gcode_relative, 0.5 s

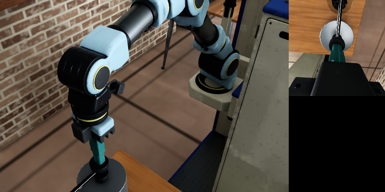R 767 -111 275, 0 0 -100, 0 -100 0, 0. Camera 1012 223 820, -58 -47 -67, -63 77 0

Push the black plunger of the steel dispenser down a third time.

G91 G1 X0.4 Y0.6 Z-11.5 A0.0 B0.0 C0.0 S1.4
